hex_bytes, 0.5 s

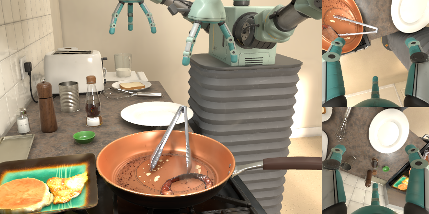R -102 90 1145, 0 100 0, 16 0 -99, 142, tips 0 -82 147, 71 41 147, -71 41 147. L 113 137 848, -5 100 7, -37 -8 92, 142, tips 0 82 147, 71 -41 147, -71 -41 147. Camera 414, 0 32 95, 100 0 0

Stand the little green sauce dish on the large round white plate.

80080080080080080000080080080080080080080080080083B6FF9586AF7C65CD000800800800800800800800800800
